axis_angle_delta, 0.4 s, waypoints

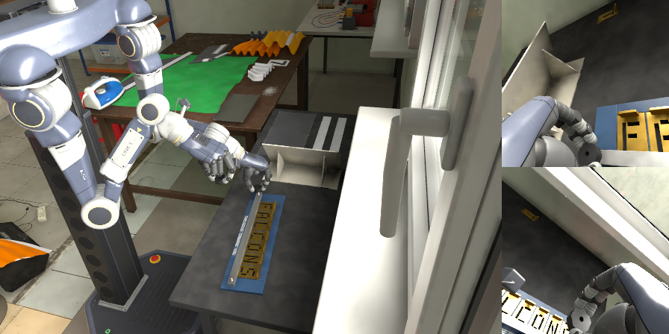R 421 -74 968, 12 1 -99, 99 3 12, 21, tips 16 27 124, 24 63 126, 7 63 125, -10 43 56, -22 42 51. L 445 145 772, 1 -1 -100, -81 -58 0, 20, tips 15 -27 124, 23 -60 125, 6 -63 126, -10 -43 56, -22 -42 51. Base. Camera 794 -834 1579, -29 77 -57, 95 30 -7

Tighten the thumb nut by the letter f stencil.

right position: 0.0 0.0 0.0; rotation: 0.60 0.80 0.05 0.3; gripper: 0.7; thumb: 0.1 1.2 -0.3; index: -0.1 -0.6 -0.2; middle: 0.0 -0.4 -0.2; ring: 0.0 0.0 0.0; little: 0.1 0.0 0.0
left position: 0.1 0.0 -0.1; gripper: 0.6; thumb: 0.0 -1.0 -0.2; index: -0.1 0.4 -0.1; middle: 0.0 0.5 -0.2; ring: 0.0 0.0 0.0; little: 0.1 0.0 0.0
base: 0.0 0.0 0.0
